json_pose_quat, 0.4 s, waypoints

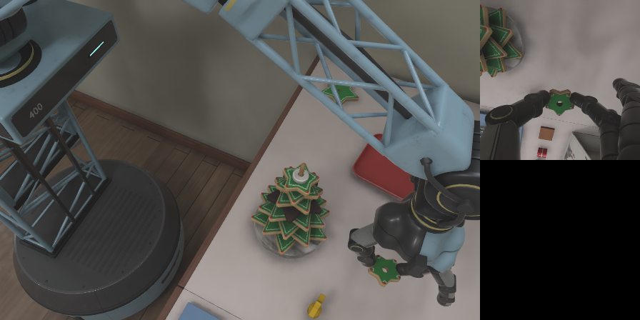R 881 -67 133, -1 0 -100, 100 9 -1, 31, tips 0 -28 176, 30 95 176, 0 26 178, -30 95 176. Camera 746 -380 759, -23 54 -81, 92 39 0
{"arm": {"position": [0.881, -0.067, 0.133], "rotation": [0.004, -0.674, -0.739, 0.004], "gripper": 0.031, "thumb": [0.000, -0.028, 0.176], "index": [0.030, 0.095, 0.176], "middle": [0.000, 0.026, 0.178], "ring": [-0.030, 0.095, 0.176]}}

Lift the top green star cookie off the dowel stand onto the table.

{"arm": {"position": [0.880, -0.066, 0.062], "rotation": [0.001, -0.674, -0.739, 0.002], "gripper": 0.016, "thumb": [0.000, -0.019, 0.173], "middle": [0.000, 0.012, 0.173]}}
